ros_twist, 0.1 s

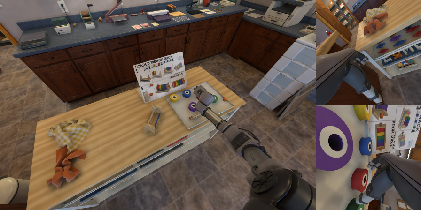R 465 -747 44, -6 -73 -68, 100 -8 0, 89, tips 15 -5 124, 25 99 125, 5 99 125, -15 99 122, -38 96 106. L 352 400 24, 0 0 -100, -100 0 0, 96, tips 15 12 123, 26 -105 124, 5 -106 125, -16 -106 122, -40 -102 103. Base. Head -42 52. Camera 216 -50 746, 46 -41 -79, -67 -74 0

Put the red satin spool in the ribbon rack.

right_twist: {linear: {x: 0.001, y: 0.001, z: -0.029}, angular: {x: 0.00, y: 0.00, z: 0.00}}
right_gripper: {position: 0.089}
right_thumb: {thumb_x: 0.000, thumb_y: 0.000, thumb_z: 0.000}
right_index: {index_x: 0.000, index_y: 0.000, index_z: 0.000}
right_middle: {middle_x: 0.000, middle_y: 0.000, middle_z: 0.000}
right_ring: {ring_x: 0.000, ring_y: 0.000, ring_z: 0.000}
right_little: {little_x: 0.000, little_y: 0.000, little_z: 0.000}
left_twist: {linear: {x: 0.000, y: 0.000, z: 0.000}, angular: {x: 0.00, y: 0.00, z: 0.00}}
left_gripper: {position: 0.096}
left_thumb: {thumb_x: 0.000, thumb_y: 0.000, thumb_z: 0.000}
left_index: {index_x: 0.000, index_y: 0.000, index_z: 0.000}
left_middle: {middle_x: 0.000, middle_y: 0.000, middle_z: 0.000}
left_ring: {ring_x: 0.000, ring_y: 0.000, ring_z: 0.000}
left_little: {little_x: 0.000, little_y: 0.000, little_z: 0.000}
cmd_vel: {linear: {x: 0.000, y: 0.000}, angular: {z: 0.00}}
head: {pan: 0.00, tilt: 0.00}
